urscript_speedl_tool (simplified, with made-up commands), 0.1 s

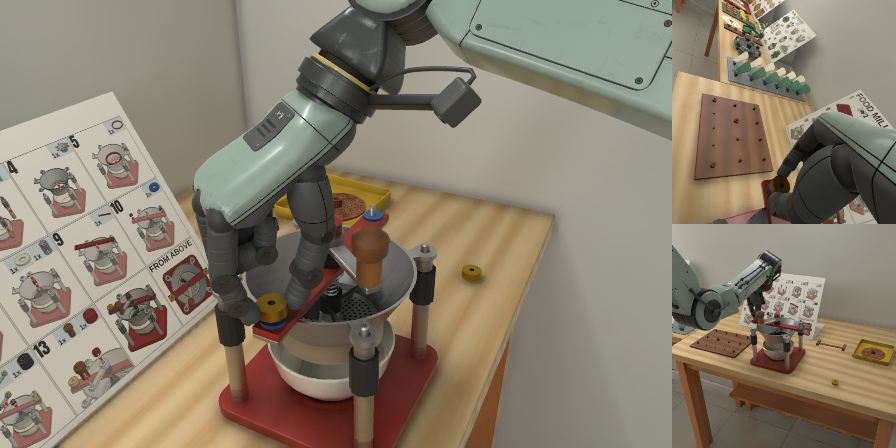R -58 293 388, 0 100 0, -92 0 -39, 9, tips 18 36 148, 21 75 150, 8 53 81, -13 49 72. Base. Camera 482, -1 50 87, 100 2 0

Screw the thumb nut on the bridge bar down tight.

speedl(in_tool([-0.005, 0.003, 0.008, -0.01, -0.01, 1.35]), a=5)
rq_move(255)
set_thumb([0.011, 0.000, 0.007])
set_index([0.000, 0.000, 0.000])
set_middle([0.001, 0.000, -0.025])
set_ring([0.000, 0.003, -0.017])
set_base([0.000, 0.000, 0.00])
